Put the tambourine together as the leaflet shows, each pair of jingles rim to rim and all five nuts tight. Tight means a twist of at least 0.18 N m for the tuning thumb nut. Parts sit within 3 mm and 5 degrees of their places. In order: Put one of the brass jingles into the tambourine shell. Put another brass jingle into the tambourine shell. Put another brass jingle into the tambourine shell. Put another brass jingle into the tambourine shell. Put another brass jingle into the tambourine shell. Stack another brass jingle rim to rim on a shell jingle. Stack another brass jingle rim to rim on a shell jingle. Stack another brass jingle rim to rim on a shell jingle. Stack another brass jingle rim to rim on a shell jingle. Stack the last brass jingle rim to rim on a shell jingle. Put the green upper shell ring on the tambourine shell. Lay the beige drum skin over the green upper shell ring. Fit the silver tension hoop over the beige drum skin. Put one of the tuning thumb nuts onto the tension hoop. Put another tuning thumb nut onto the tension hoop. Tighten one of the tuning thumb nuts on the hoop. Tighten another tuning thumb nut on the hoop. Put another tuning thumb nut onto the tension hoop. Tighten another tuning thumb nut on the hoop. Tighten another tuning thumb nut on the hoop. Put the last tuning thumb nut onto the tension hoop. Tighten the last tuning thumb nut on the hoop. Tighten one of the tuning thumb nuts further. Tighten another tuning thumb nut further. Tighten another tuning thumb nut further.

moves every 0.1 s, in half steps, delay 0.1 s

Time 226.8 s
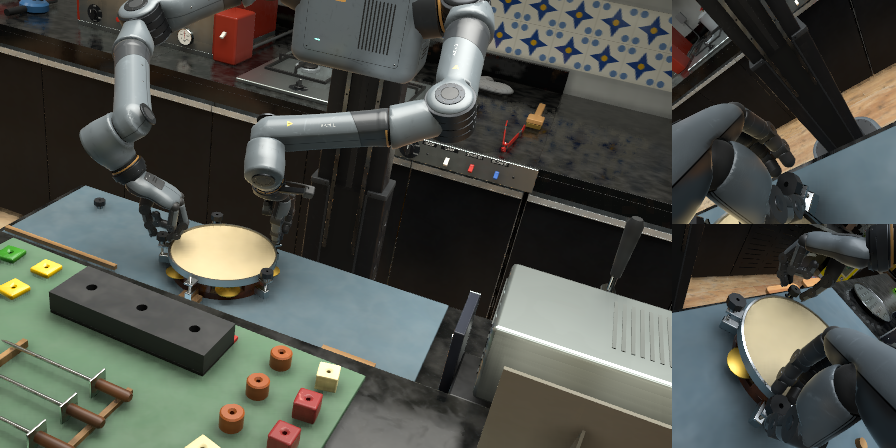C529 R438682551499600501598501482018t516529623i525563625m506564624r487540564e409600635 L496684567501600499505499400030t517477623i526431624m506431625r487458557e577603551

R499500502499598502500r500500497 L497500503499388502500t500499500m500499500r500502506
R499500502497586501500r500500497 L497500501498402504500t500499500i500499501r500501506
R501500503498576499500e503518561 L497500501498412504500r500500505
R502500501498574499500r500501497 L495500502500412504500r500500503
R502500501498576499500 L495498502500412504500e563554559
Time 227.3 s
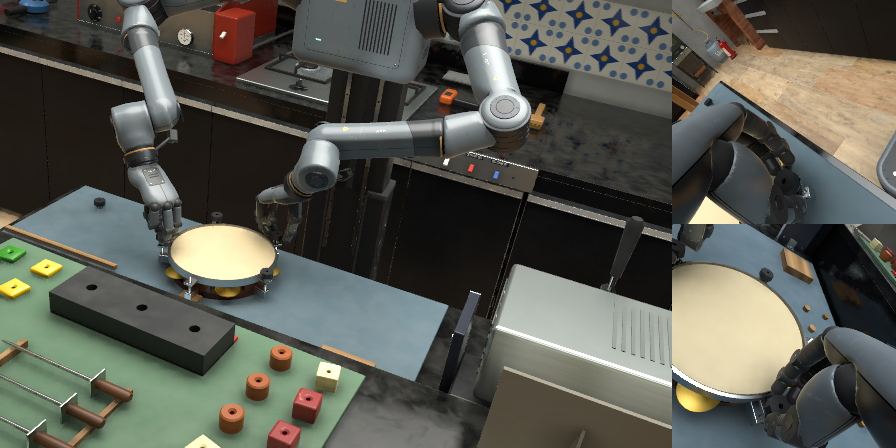C529 R438682551500600501553501415018t517529623i525563625m506564624r487540559e407600651 L495685567502600500584498446031t517477623i526430625m506430625r487460566e599607557

R504500500497578501500e549584557 L495496502498412504500
R504500500499584502500r500501499 L497498503497404503500
R503498499499592502500 L497498501497394503500
R502500496499598502500 L499496497497388503500
R502500496499600502500t502509498i500494498m500497499r500501500 L500496496497384503500t500499500i500503500m500502500
